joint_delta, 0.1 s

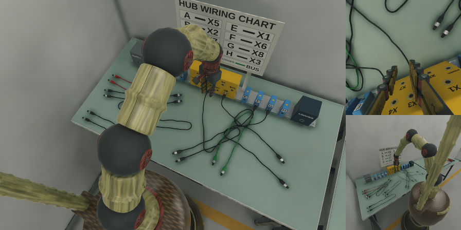R joints 1 31 29 81 0 39 22, 660 -9 964, 1 0 -100, 38 93 0, 28. Torso joints 339. Base. Camera 76 -203 1923, 37 27 -89, 44 -89 -9

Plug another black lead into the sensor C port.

R437502507505504489756500 B500500500
